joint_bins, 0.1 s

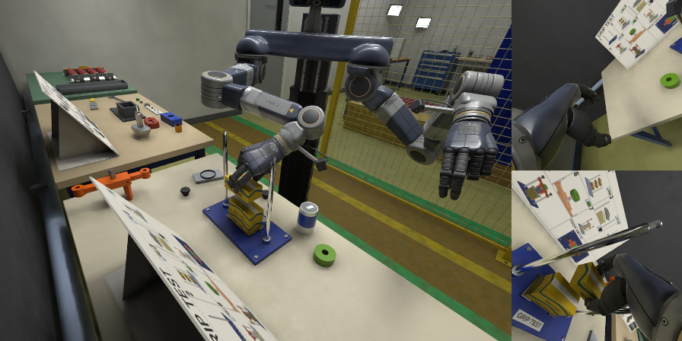R joints -8 87 -96 71 43 -116 85, 528 -22 156, 0 -51 -86, 91 -35 21, 45, tips 16 15 124, 24 75 125, 7 76 125, -10 42 56, -22 41 51. L joints 80 58 -45 106 64 -85 -20, 472 423 252, 29 15 -95, -92 31 -23, 73, tips 15 -3 125, 24 -90 125, 6 -91 125, -10 -40 66, -22 -39 60. Torso joints 490. Base. Camera 1007 198 517, -80 -31 -51, -39 92 5

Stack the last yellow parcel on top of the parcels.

126 128 119 127 135 134 135 81 128 128 128 128 128 128 128 128 128 128 128 128 128 128 128 128 128 128 128 128 128 128 193 128 128 128 128 128 128 128 128 128 128 128 128 128 128 128 128 128 128 128
